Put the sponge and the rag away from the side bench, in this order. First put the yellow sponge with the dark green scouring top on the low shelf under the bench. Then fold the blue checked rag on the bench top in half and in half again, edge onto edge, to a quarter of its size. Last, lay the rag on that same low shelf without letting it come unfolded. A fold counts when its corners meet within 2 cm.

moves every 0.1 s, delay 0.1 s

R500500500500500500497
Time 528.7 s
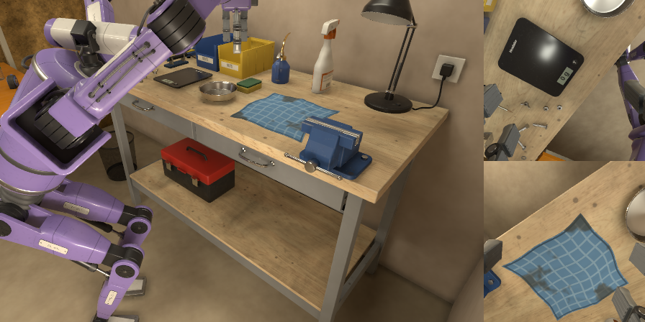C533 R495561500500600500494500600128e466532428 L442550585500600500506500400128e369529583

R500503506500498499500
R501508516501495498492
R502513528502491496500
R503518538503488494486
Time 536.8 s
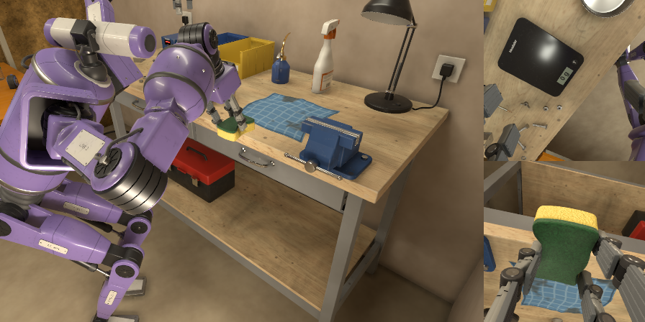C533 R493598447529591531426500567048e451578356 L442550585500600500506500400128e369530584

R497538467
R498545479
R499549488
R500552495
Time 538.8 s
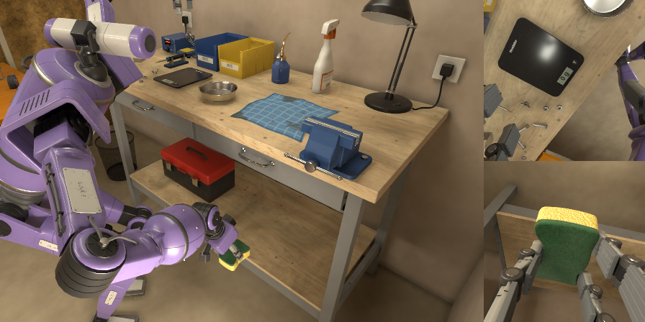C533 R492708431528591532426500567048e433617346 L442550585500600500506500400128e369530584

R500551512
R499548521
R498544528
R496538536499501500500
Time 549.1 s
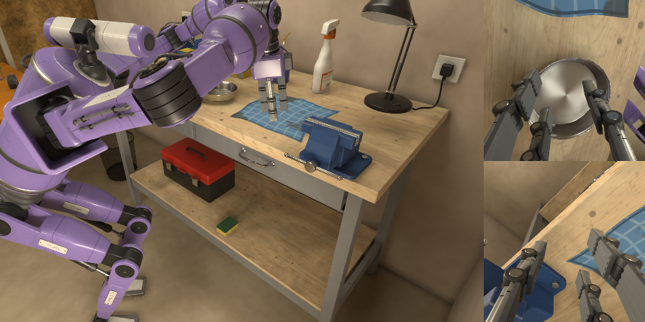C533 R523593460515599506515492599044e469552388 L490598551492596473468472410046e429579602

R521503519500518505500 L516504453506510497500
R519503517500518505500 L512502452508511496500
R519504517499517505500 L508501452509511495500e523469477
R520509518499517505500 L505502453510511494500
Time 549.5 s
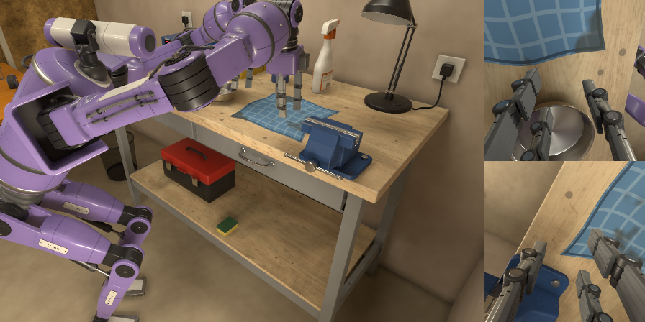C533 R532594468507600502542495591044e475553404 L497600530493598484452482414046e448582590

R519514518500517504500 L503502457510511493500e513458474
R514522512500511502500 L505511466507508495500e508467481
R506527504500504500500 L507514481503503497500
R501518502 L505512491
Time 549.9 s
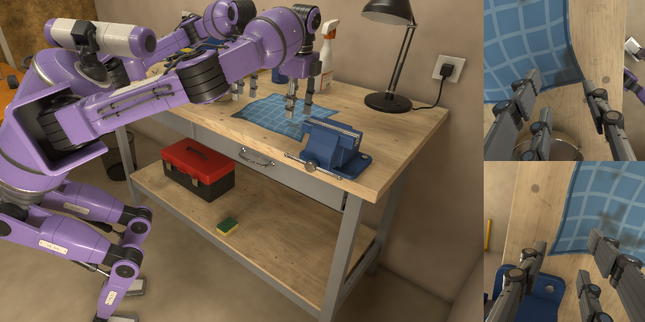C533 R539601475499600500561500579044e480557418 L499602512499600500439499421046e455566579

L502506498
R500500500500500500500
hold
hold
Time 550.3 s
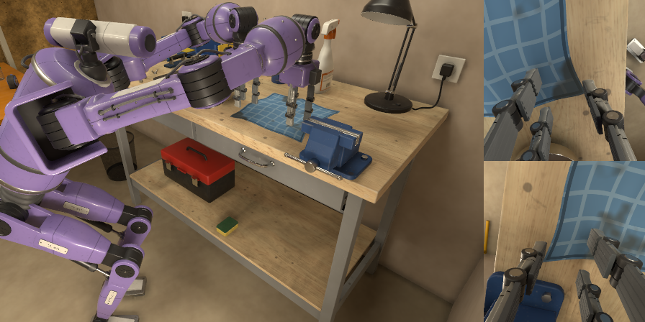C533 R540605475500600500562500578044e480559417 L501605509500600500438500421046e457566577

R500507500 L500507500
R500514500 L500514500
R500520500 L500519501
R501521500 L500521501
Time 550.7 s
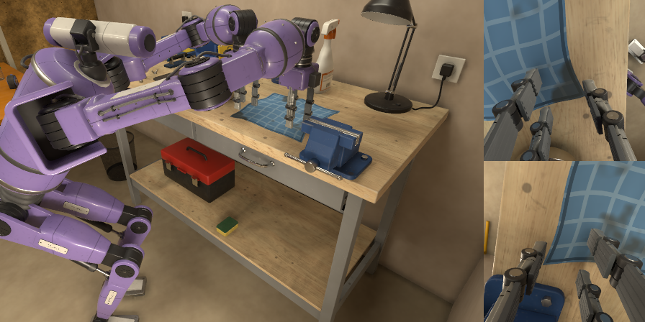C533 R540608475500600500562500579044e481560417 L501608509500600500438500421046e457568578

R500518500 L500518500
R500512500 L500512500
R500507500 L500507500
R500505500 L500505500
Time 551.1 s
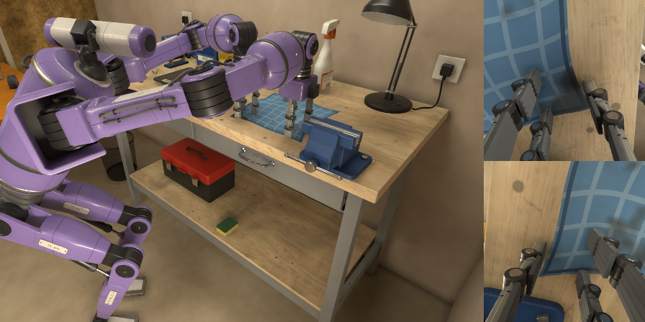C533 R540616475500600500562500579044e481564415 L501616509500600500438500421046e456571579

R500503501 L500503500
hold
hold
hold
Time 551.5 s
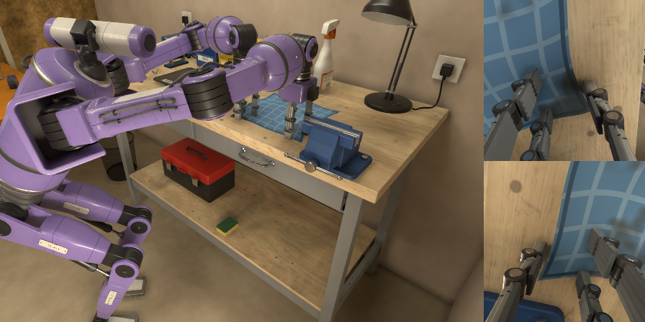C533 R540617475500600500562500579044e482564415 L501617509500600500438500421046e456572579

R500501500 L500501500
R500502500 L500502500
hold
R500503500 L500502500
hold
L500503500
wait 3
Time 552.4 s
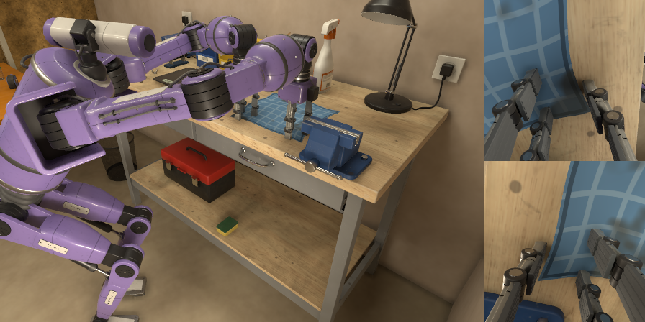C533 R540617475501600500562499578044e482564414 L501617509501600500438501421046e457572579

R500504500 L500502500
R500504500500500501460 L500502500500500501460
R500503500499500501460 L500502500500500501460
R500503500499500501460 L500502500499500500460
hold
R500503499500500501490 L500502500499500501490
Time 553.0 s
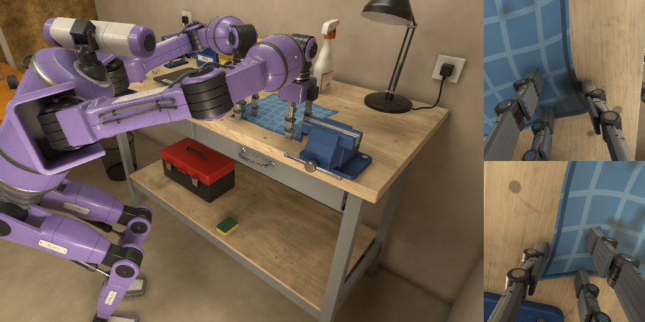C533 R540617476501600500562499578034e482564415 L501617509501600500438501421036e457572579

R501503499500500500492 L500502500500500501491
L500501500500500500495
R500502500500500500495 L500501500
L501503501
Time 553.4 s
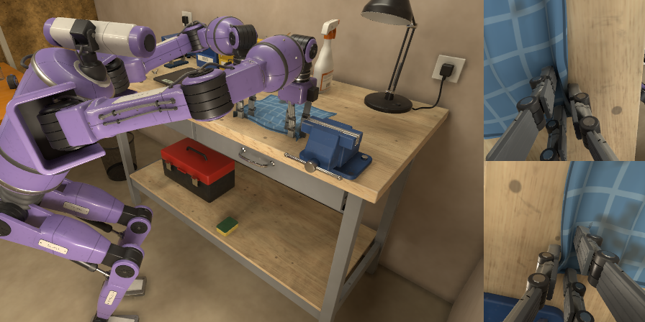C533 R540618475501600500562499578021e482564414 L500618509500600500438500422010e457572579

R501504500
L500501500
R500503499
L500502500
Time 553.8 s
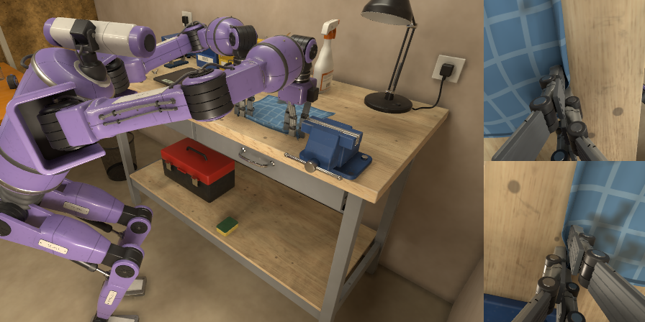C533 R540618475501600501562499578000e482565414 L501619509500600500438500421000e457572580

L500502500
R500504499 L500503500
hold
hold
R501504500
hold
hold
R501505499 L500502500
hold
R501504499 L500503500
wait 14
L500502500
hold
L500503500
hold
hold
hold
hold
hold
hold
hold
hold
hold
hold
hold
hold
R500499498 L499497499
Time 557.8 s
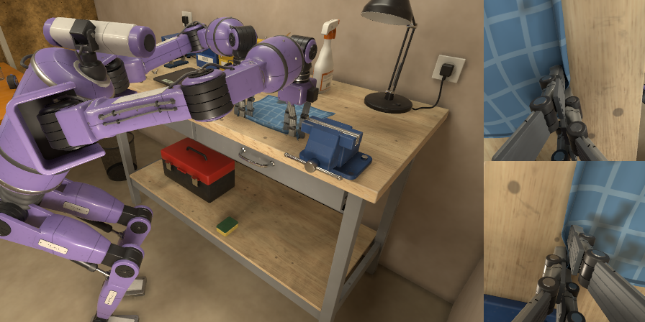C533 R540618475501600501562499578000e482565414 L501619509500600500438500421000e457573579

R498492496 L498490497
R496483493 L496481495
R494476490 L493476492
R491476486 L489477488
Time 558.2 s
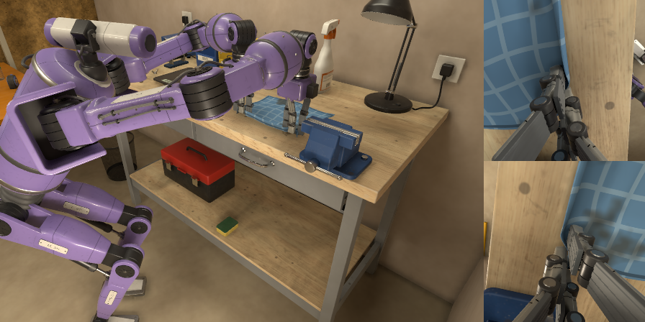C533 R538613474500600501562499578000e481563413 L499613508500600500438500421000e457571578

R488480483 L487481484
R485484479 L484485480
R483487476 L482488478
R482489475 L482489477
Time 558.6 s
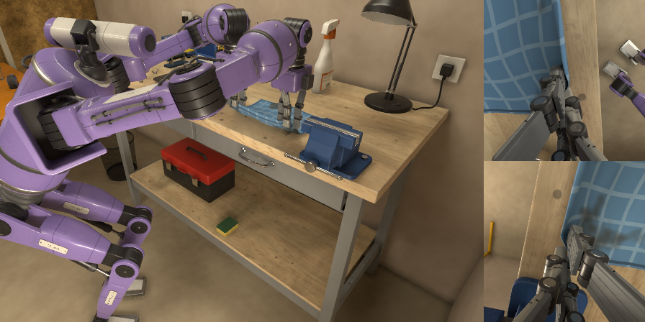C533 R532605466501600501562499578000e478559405 L493605500500600500438500421000e459567574

R483490476 L482490478
R486491480 L485492481e505491488
R489493485 L489494486e503493492
R494496492 L494497493e502497495
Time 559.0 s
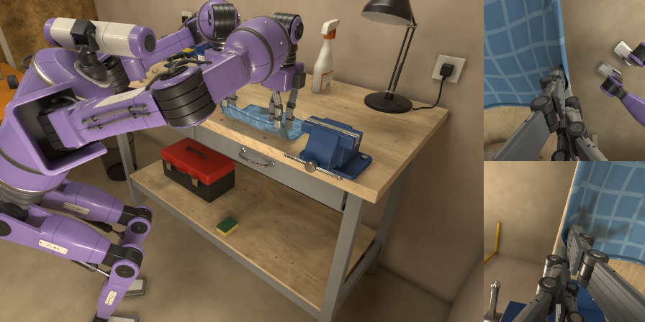C533 R525601457501600501562499578000e473557393 L486601491501600500438500421000e462563569

Le500498499
hold
hold
hold
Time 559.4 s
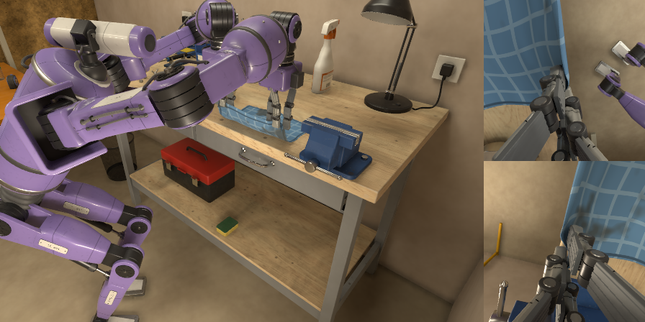C533 R524601456500600501562499578000e472556391 L485600490500600500438500421000e462562567

R501500499
R501500500
R505501507501500498500 L503502507502500498500e496495503
R510503515504500497500 L507504514504500497500e492490506
R514505523507500495500 L511506521507500495500e492492507
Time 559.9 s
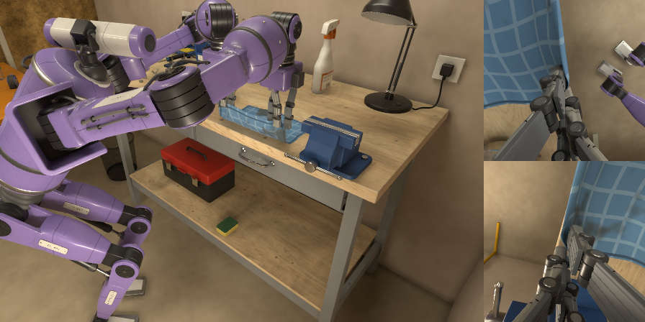C533 R526601458502600502562497578000e473557392 L486601491502600502438503421000e462561568

R517507528508500493500 L515508524508500494500e493495507
R518510527508500493500 L516511524509500493500e492493507
R517513523508500493500 L516514524508500493500e493495506
R514515518507500494500 L514515519507500495500e496500506
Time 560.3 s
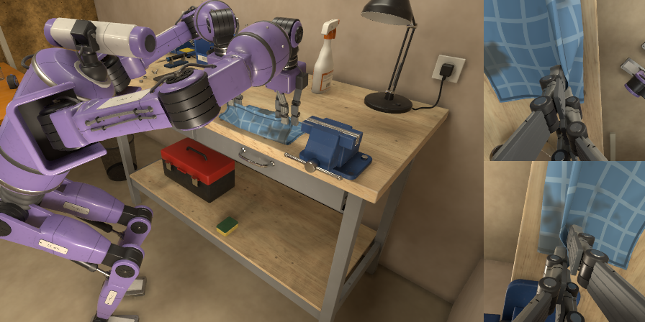C533 R533605469510599513561483577000e475559395 L492605501511598514439518423000e458558571

R512514514505500496500 L511515515505500497500
R509513510503500497500 L508514511503500498500
R506510507502500498500 L506511508
R503505503 L503506504501500499500
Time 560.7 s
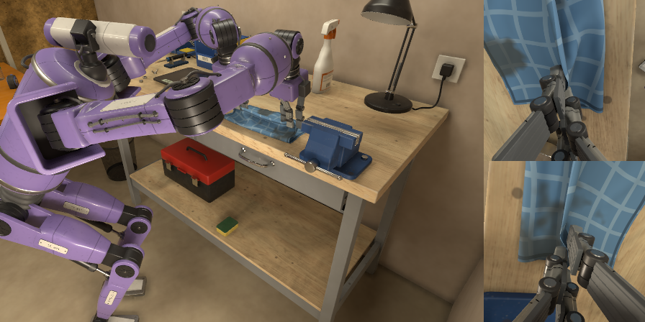C533 R537611475516597520560475576000e477563397 L497611507515597520440525424000e457559573

hold
hold
L500500501
hold
hold
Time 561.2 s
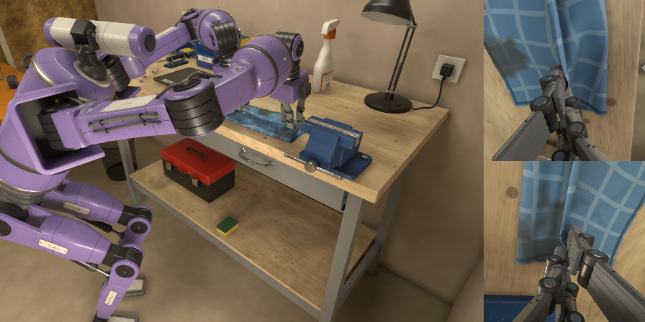C533 R538611476516597520560474576000e477564397 L497612508516597520440526424000e457560573

R502501502 L501501503
R503503505 L503503506
R505504508 L506504510
R507505510 L507505512
R507505511 L507505512
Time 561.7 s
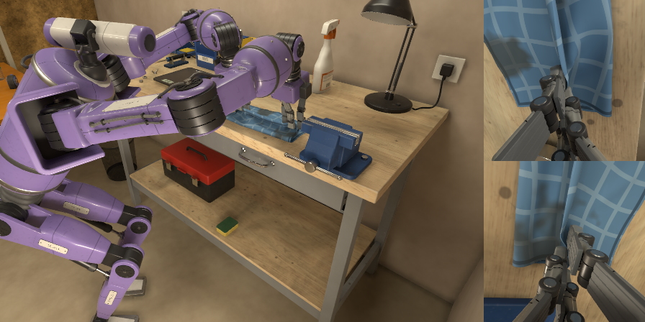C533 R539612478516597520560474576000e478565399 L499613510516597520440526424000e457561575

R506505510 L507505512
R505504508 L506504510
R504503506500500499528 L504503507500500500528
R503501503 L502501504
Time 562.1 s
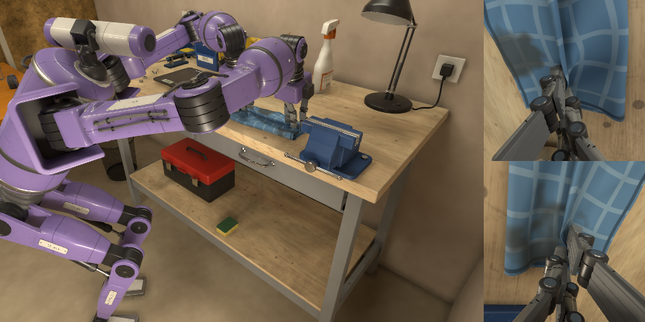C533 R541615482516597520560474576000e480566404 L502615515516597520440526424000e455562578

hold
hold
hold
hold
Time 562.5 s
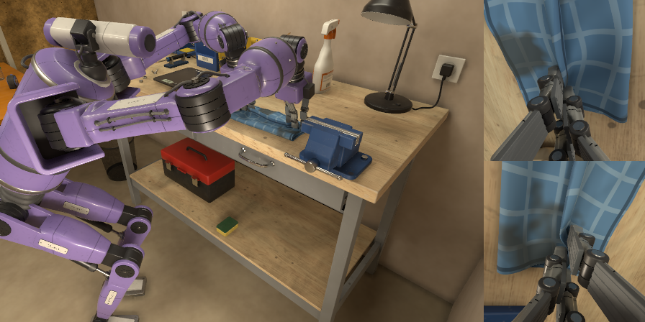C533 R542615483516597520560474576001e480566405 L502615516516597520440526424001e454563578

L500500500
hold
hold
R503501503 L502501504
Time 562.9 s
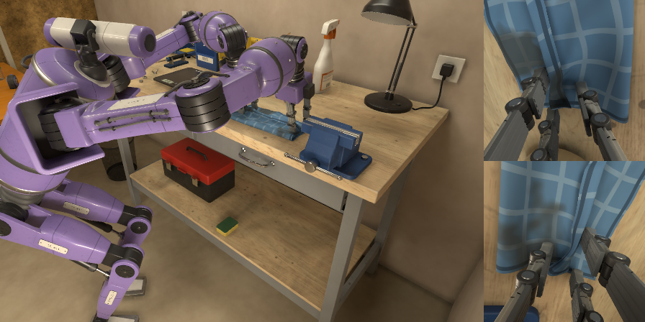C533 R542615483517597520560474576028e480566405 L502615516516597520440526424028e454563578

R507501507 L505501508
R511501511 L508501514
R514500513e504500521 L509500518
R516500515e504499525 L510500519
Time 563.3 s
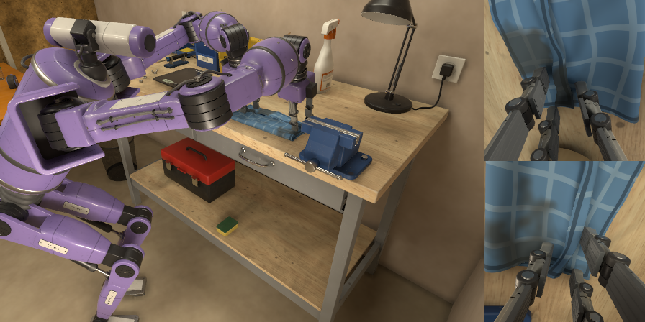C533 R545615485516597520560474576028e481567409 L504615519516597520440526424028e453563580

R517500515500500500500 L510500519
R517500513 L509500520
R517499513 L508499520
R518498513 L508498520
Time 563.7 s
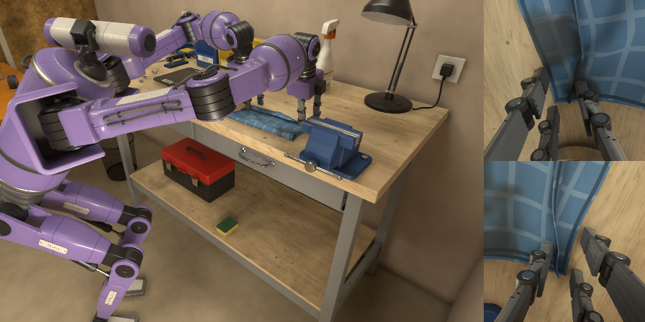C533 R553615492515597520560475576028e483567421 L508615528516597520440526424028e450564584

R517495512 L507495519e492497506
R511481509500500499500 L506481515500499499500e494492502
R504467504500500499509 L504466508500497499503e497488498
R491466493500499498500 L500466502499491500500
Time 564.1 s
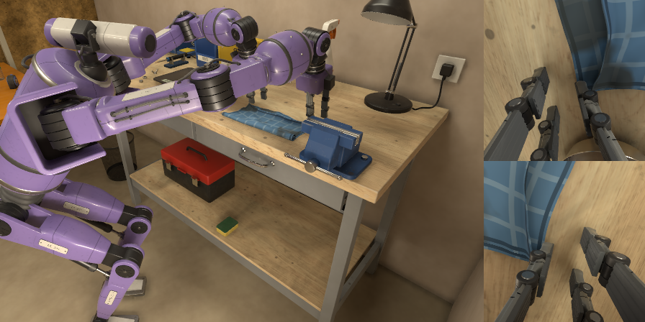C533 R559612497515597520560475576028e483567435 L512611536516597520441526424028e447563586

R478476481501499497521 L498476498498486500505
R470487471501499497500 L497485495497485500500
R464492467501498498531 L496488494497485499506
R461493468502498499500 L495490496497484499500
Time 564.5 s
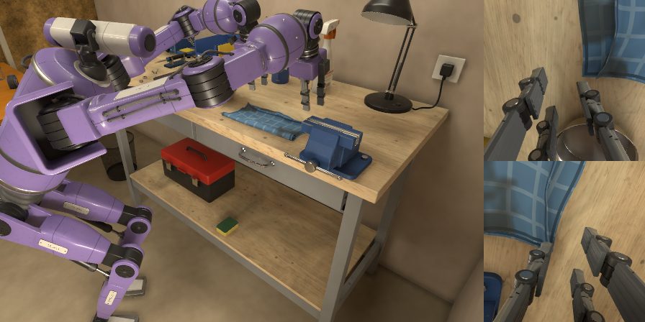C533 R551600490519596521558471576036e481560419 L511600536513597519455523414033e447559584

R461494468502498499517 L496491494497483500500
R462496469501497499500e482496451 L498492492497482500500
R463496472500497499512e480495457 L499493490497482500504
R463496476500497499500e480497462 L501493490497483500500
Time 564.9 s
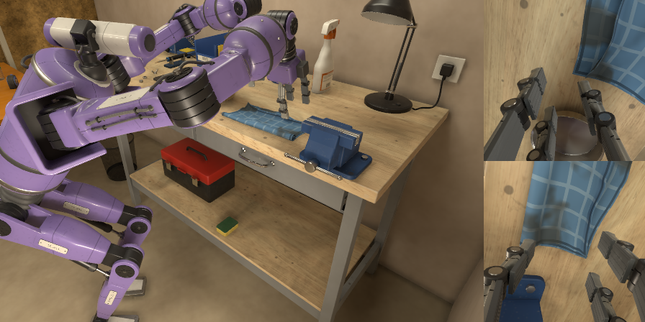C533 R535597476522594524554467578069e474558394 L509596533509598517480519404035e449558582

R464497479500496499510e480498466 L503494488497483500500e506493490
R468499482500495499500 L505495486497483500500
R471499486500496499509 L506495484497483499500
R472500488500496499500 L508496484497482499500
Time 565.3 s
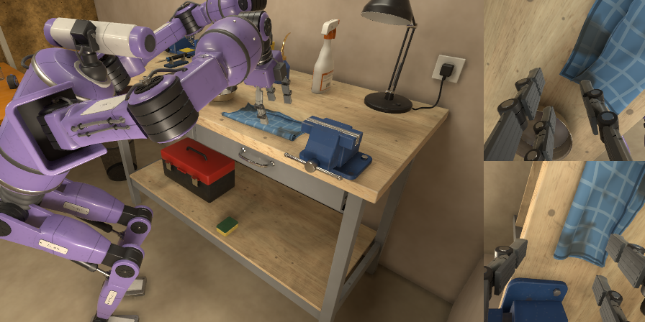C533 R519595467525593526548465580086e465557379 L511593528504599514506514401039e452555577

R472499490500495499509 L509496483497483500503
R472500490499495499500 L510496481497483500500
R472500491499495499509 L511497480497483499505
R472501492499495498500e484498484 L512497480496483499500
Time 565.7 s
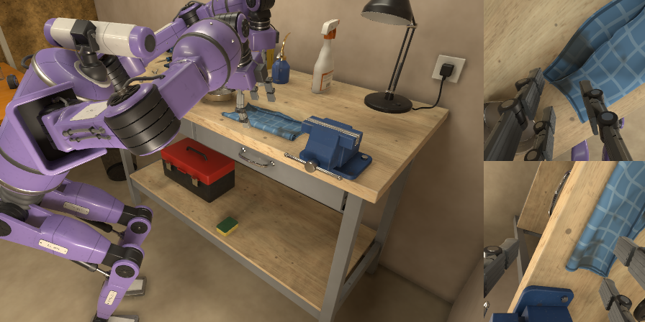C533 R507595462526593527542464584102e459558370 L514591520501599511533510406039e457554571

R472501493500495498509e483498484 L512497480496483499500
R472500492500495499500e483499484 L512497480497482499500
R472500492499494499509 L512497480497482499500
R472500493499494498500 L512497480497483499500
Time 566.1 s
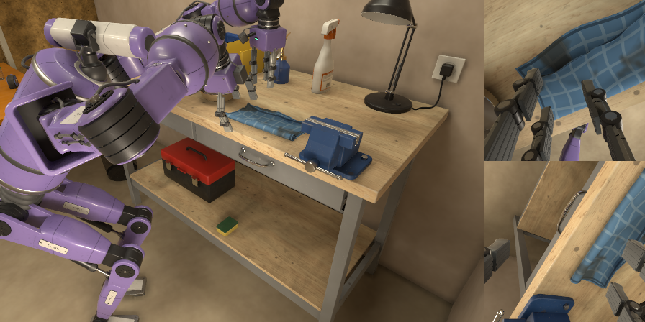C533 R495595458527592529534463587117e451557363 L520589511500600506557505418044e462553563

R473500493500495498506 L512497481497484499503e507494482
R478500494500496499500 L510497483497486499500
R484500495499497500500 L507498487498490499500
R491500498499498500500 L504500494499495499500
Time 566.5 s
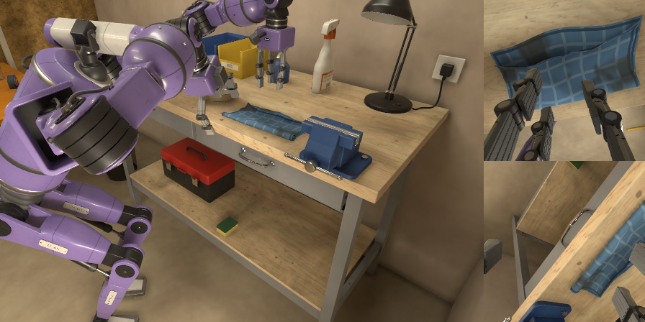C533 R483595455528591530526462589128e445557357 L525588502500600501575501434044e465551555

hold
hold
L500500500500500500500
hold
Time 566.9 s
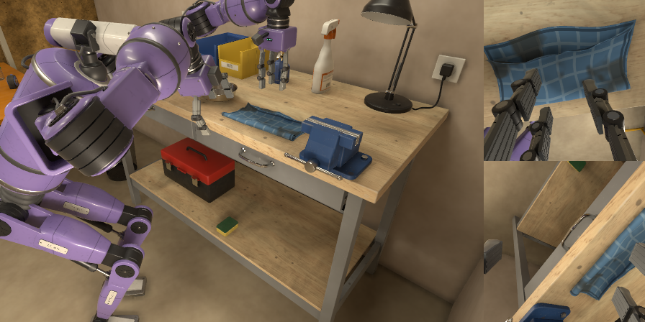C533 R481595455528591530524463590128e444557356 L526588501500600500578500438047e465551554

hold
hold
L498502502500504500500
L496504505500509500500
L495505507500513500500
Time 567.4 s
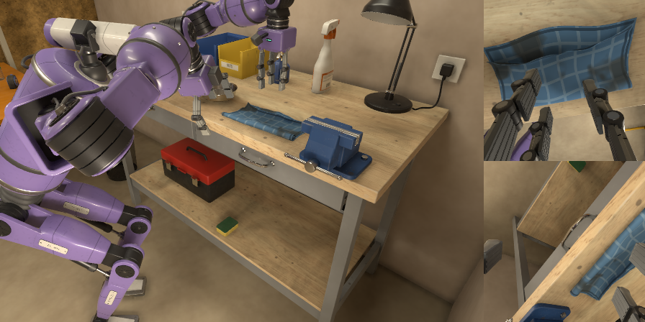C533 R481595455527591530524463590128e444557356 L525589501500600500576500435047e465552554

L494506508500516500500
L493506508500517500500
L493507508500517501500
L493507508500518501500
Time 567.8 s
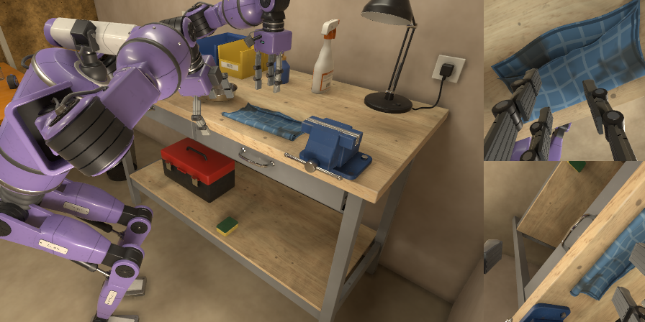C533 R481595455527591530524463590128e444557356 L522591505501600500558500418047e464554560

L493507508500518500503
L493507508500517500500
L493507508500517501500e494503511
L493506508500517501500e494501510
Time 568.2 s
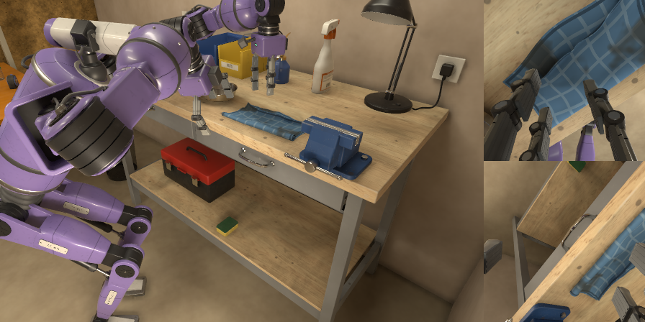C533 R481595455527591530524463590128e444557356 L519594508500600500533500406050e462557565

L493506508500517500500
L493507508500517500500
L493508508500518500500
L493507508500518500500
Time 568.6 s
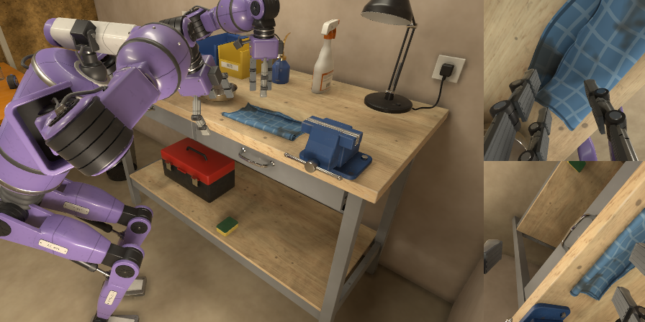C533 R481595455527591530524463590128e444557356 L516598512500600500507500400050e460558569

L493507508500517501500
L493507508500517501500
L493507508500517500500
L493507508500517500500
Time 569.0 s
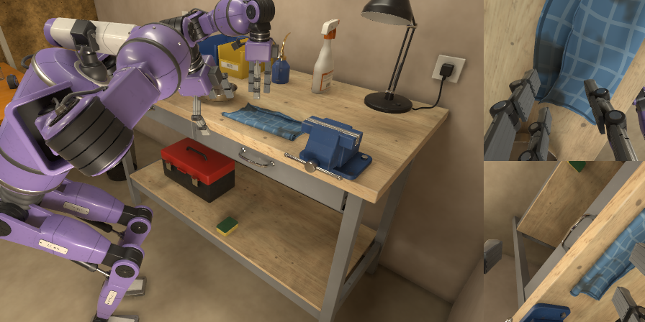C533 R481595455527591530524463590128e444557356 L513601515500600500480500402050e457561574

L493507509500517500503e493501509
L493506508500517500500
L493506508500517500500
L493507508500517501500
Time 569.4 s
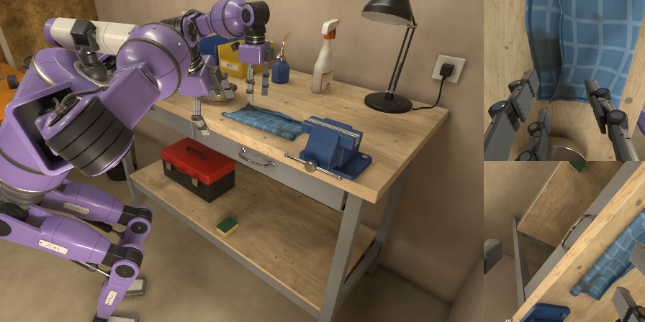C533 R481595455527591530524463590128e444557356 L510603519501600500454500411053e454562579

L493507508500517501500
L494506506500514500500
L496504505500510500500
L498502503500506500500
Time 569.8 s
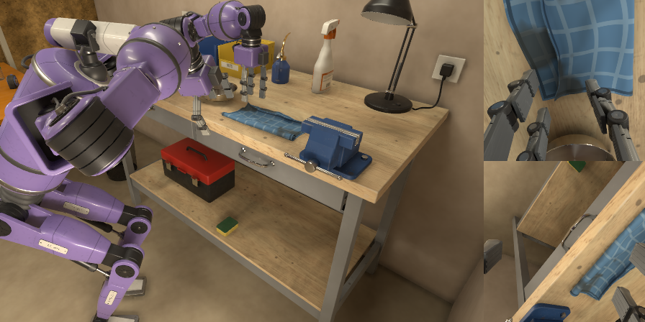C533 R481595455527591530524463590128e444557356 L507606522500600500435500424053e452565582

hold
hold
L499507499500499500503
L499515499500499500505
